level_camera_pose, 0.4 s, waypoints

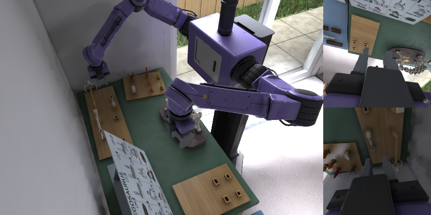R -345 829 947, -6 98 16, -93 1 -36, 28. L 34 671 471, 0 100 0, -46 0 89, 40. Base. Camera 1822, -3 74 68, 100 4 0
R414707487494598516407501464028 L508668368500600500454500589040 B500500500

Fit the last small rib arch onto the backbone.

R385717512494598516407500464028
